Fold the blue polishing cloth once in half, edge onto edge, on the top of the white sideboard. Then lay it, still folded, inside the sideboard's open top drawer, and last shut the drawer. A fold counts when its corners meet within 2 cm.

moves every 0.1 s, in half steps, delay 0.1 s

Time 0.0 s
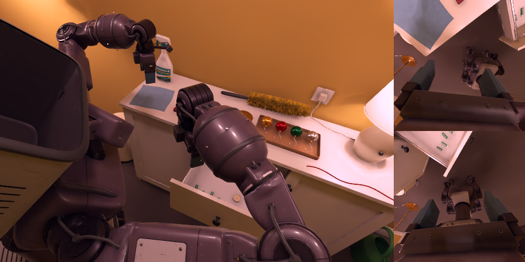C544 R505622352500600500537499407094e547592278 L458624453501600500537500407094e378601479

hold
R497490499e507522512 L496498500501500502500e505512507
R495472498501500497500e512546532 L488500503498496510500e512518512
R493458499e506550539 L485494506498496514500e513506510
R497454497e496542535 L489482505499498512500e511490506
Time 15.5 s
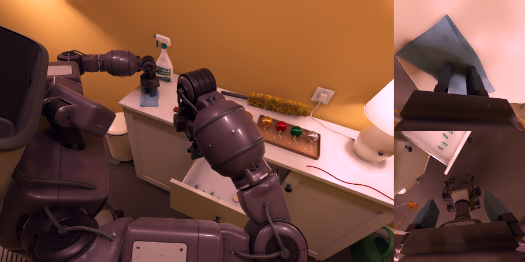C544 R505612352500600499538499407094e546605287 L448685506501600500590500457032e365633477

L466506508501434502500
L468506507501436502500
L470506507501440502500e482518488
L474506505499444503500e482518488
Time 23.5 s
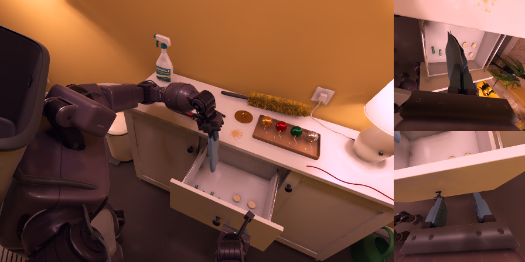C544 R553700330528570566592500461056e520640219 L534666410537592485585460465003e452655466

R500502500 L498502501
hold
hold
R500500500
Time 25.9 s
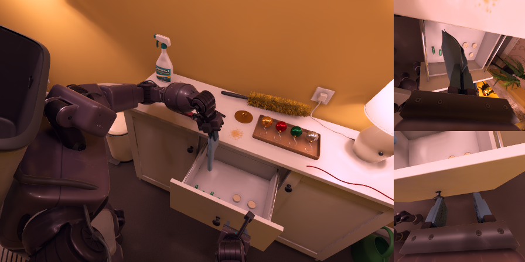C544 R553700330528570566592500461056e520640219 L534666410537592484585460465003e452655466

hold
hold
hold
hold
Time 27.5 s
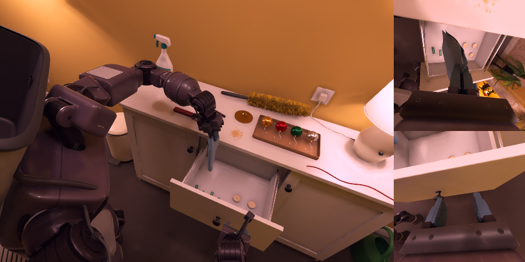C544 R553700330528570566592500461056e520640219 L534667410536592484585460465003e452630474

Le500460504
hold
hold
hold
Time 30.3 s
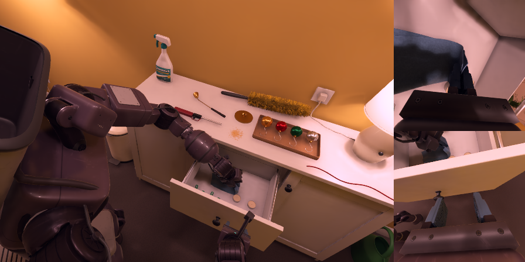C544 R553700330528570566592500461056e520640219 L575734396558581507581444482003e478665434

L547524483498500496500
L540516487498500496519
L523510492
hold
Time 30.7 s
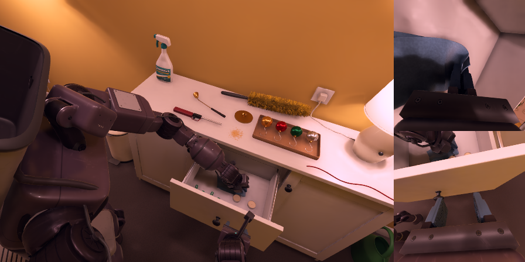C544 R553700330528570566592500461056e520640219 L583738393560580507580442483003e482667423

hold
hold
L499508503
L499510503501500502509
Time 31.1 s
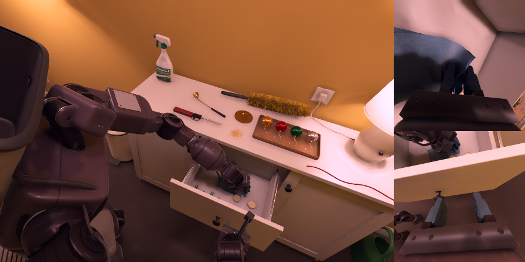C544 R553700330528570566592500461056e520640219 L583736392560580506579441483027e483666423

L503508501
L507506497501500502505
L516496493
L520484487501500502509
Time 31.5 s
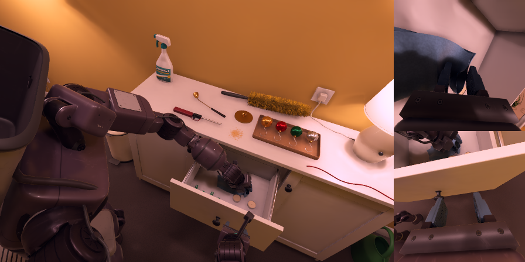C544 R553701330527570565592501461056e520640219 L585736392559580506580442483034e484665421

L518460486
L505438487502500499505
L479424498508506508500
L454424505515512515504
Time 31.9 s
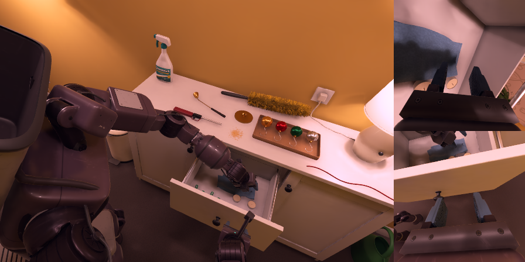C544 R553700330528570566592500461056e520640219 L584722390556582508581446478051e486660426

L443424510518516521500
L440424509519516522505
L440420509519516522500
L444428507518516521500
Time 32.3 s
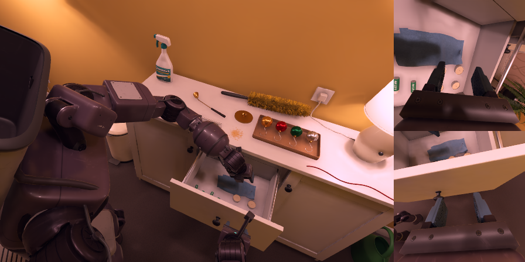C544 R553700330528570566592500461056e520640219 L572707391546588513584461464056e485648438

L466456506510510513500
hold
L498502501
hold
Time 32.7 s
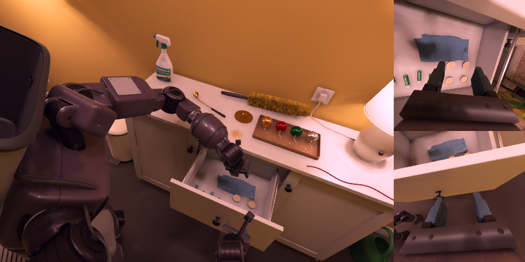C544 R553701330527570566592500461056e520640219 L568702392542590515585467458056e484644441

L497502503503498503481
R500500500 L485528526512496517500
L472556550522494530463
L464568562526492534500
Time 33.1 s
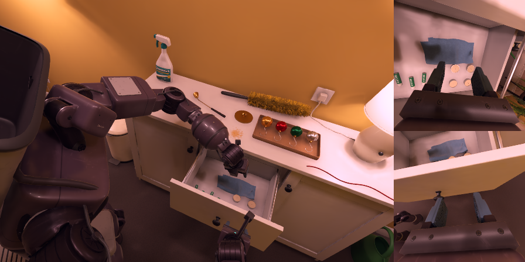C544 R553700330527570566592500461056e520640219 L564709399528592526590485459045e485645440

L463566560527492536460
L465564559526492534469
L470562555525492531477
L483558545516494521500
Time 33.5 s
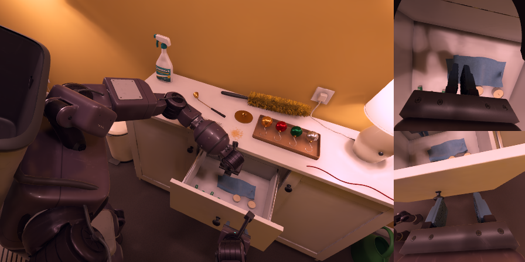C544 R553700330528570566592500461056e520640219 L557723411503590544592514464000e486649434

L497552532507498510500
L503550527503500503500
L507546521
L506528513
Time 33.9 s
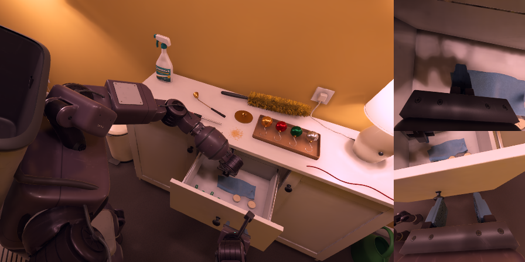C544 R553700330528570566592500461056e520640219 L557732416501589546592517465000e487654430

L502510504
hold
hold
L502514505
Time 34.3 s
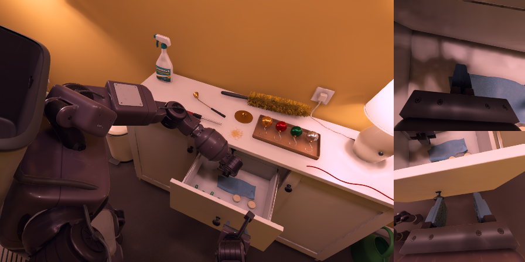C544 R553700330528570566592500461056e520640219 L558734417501589546592517465000e487655429

L507526510502500499500
L505530507
L503524501
L500512500
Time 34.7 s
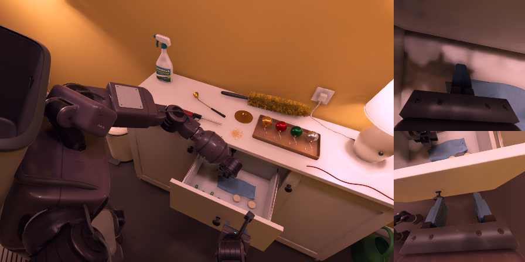C544 R553700330528570566592500461056e520640219 L559738418501589547592517465000e487658425

hold
L497508499500500500500
hold
hold
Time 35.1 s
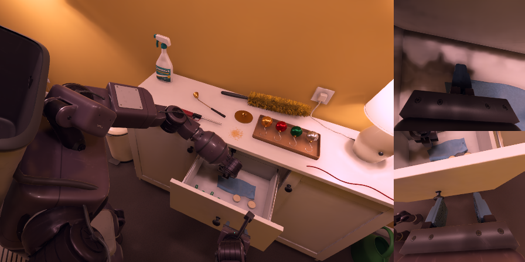C544 R553700330528570566592500461056e520640219 L559739418502588547592517465000e487658425

L494508501
L487508499
L480508500
L477508502
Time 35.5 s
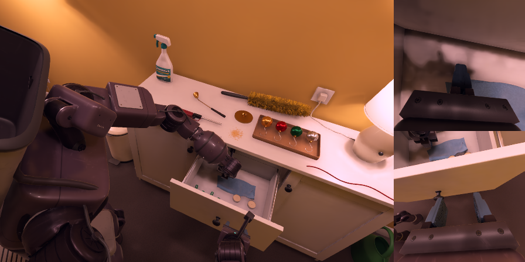C544 R553701330527570566592500461056e520640219 L557739418502588547592516465000e486657428

L477508502
L477508502
L479508503
L484508503
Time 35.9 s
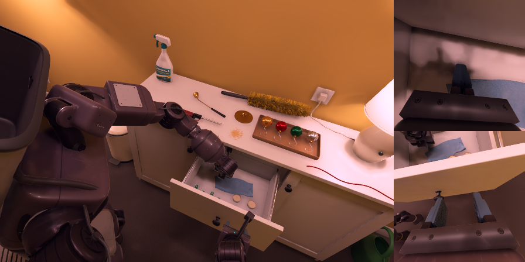C544 R553700330528570566592500461056e520640219 L553739418502589546592516465000e484657432

L488508503
hold
L496508502
hold
L496504502
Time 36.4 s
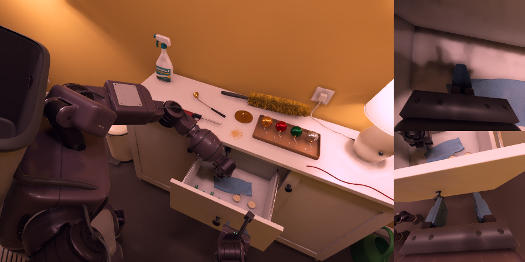C544 R553700330528570566592500461056e520640219 L552739418502589546592516465000e484657433

L497486497
L499464492500498500518
L518458486496496495500
L533472481492492492540
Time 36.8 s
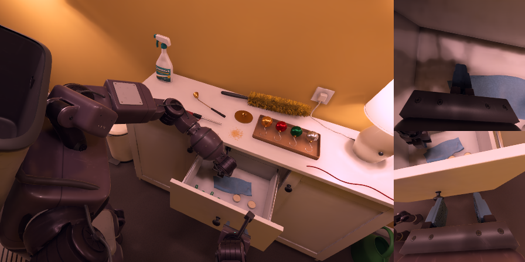C544 R553700330528570566592500461056e520640219 L554732416503589545593514467000e484654435

L550490476490488491540
L563494474488488488540
L567494473487488486540
L561496475488486488540
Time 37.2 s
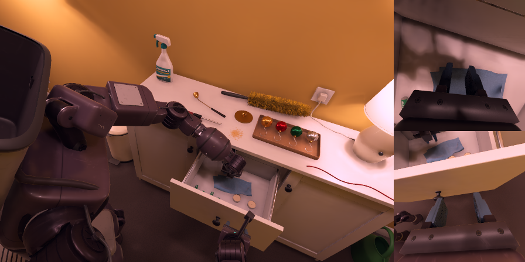C544 R553700330528570566592500461056e520640219 L566730411506592538596504474043e489654425

L537500484492492492528
L513502494497498497500
hold
hold
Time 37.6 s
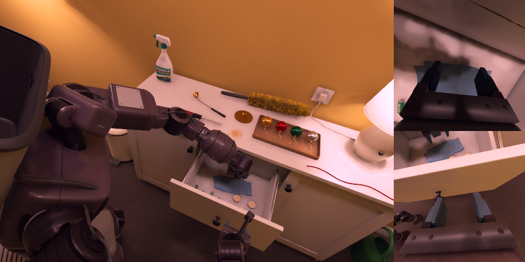C544 R553700330528570566592500461056e520640219 L571730409508593535597500478071e491654419

hold
hold
hold
L500502500
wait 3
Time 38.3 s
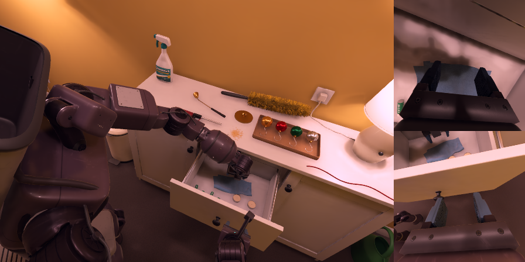C544 R553700330528570566592500461056e520640219 L571730409508593535597500477071e491654419

L520498485499504492500
L539494470495508483500
L547490462496508480500
L543492468496508482500
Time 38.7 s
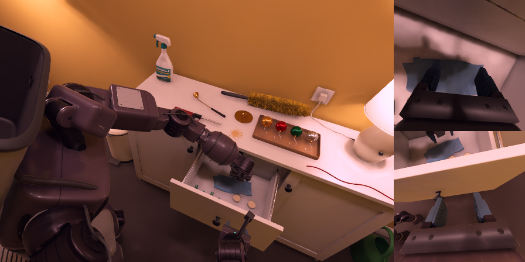C544 R553700330528570566592500461056e520640219 L577729404518593532596490474071e492654415

L528496479497506488500
L510498493
hold
hold
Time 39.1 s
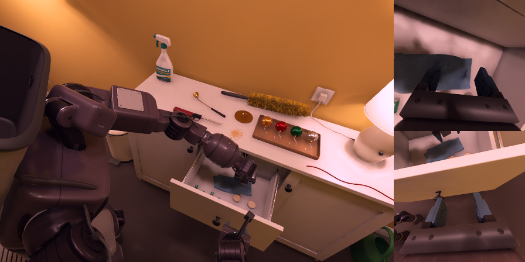C544 R553700330528570566592500461056e520640219 L581728402524592530595485471071e493654412

L462500508501494508500
L423500514501488517500
L408502519502486519500
R500500500 L409504516499486518494
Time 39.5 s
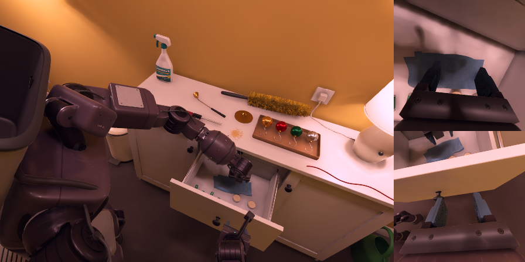C544 R553700330528570566592500461056e520640219 L566728404512594533598495479071e489653424

L414510518496486515500
L419516525492486508488
L419518525489486505500e451518568
L426516522488486503500
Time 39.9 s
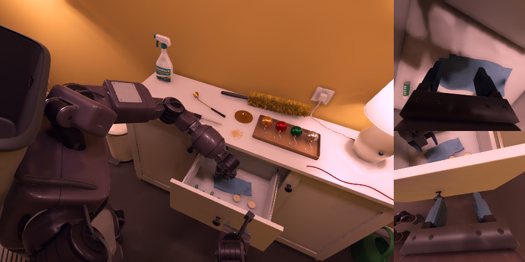C544 R553700330528570566592500461056e520640219 L548731409504596527599499489059e480655439

L454512514
L483506505
hold
R500500500
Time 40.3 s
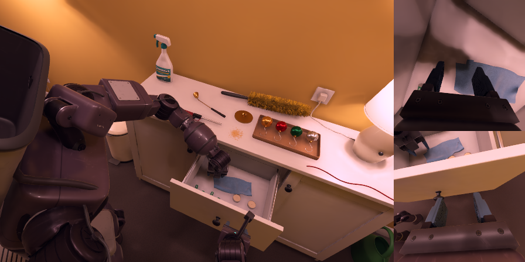C544 R553700330527570566592500461056e520640219 L544732410503597526600499491059e476656444

hold
hold
hold
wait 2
L502498499
